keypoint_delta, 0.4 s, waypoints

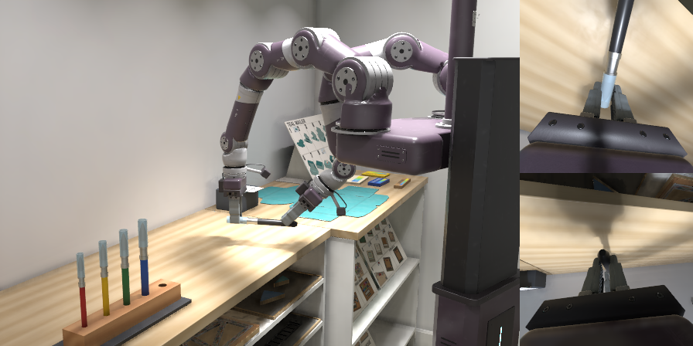R 79 454 1564, -69 71 11, -16 0 -99, 16. L -68 458 1589, 2 100 -2, -17 -2 -99, 21. Base. Camera 1396, 0 20 98, 100 0 0

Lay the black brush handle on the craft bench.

R502500500497498485502499517 L491500502499500505497500495 B501500500
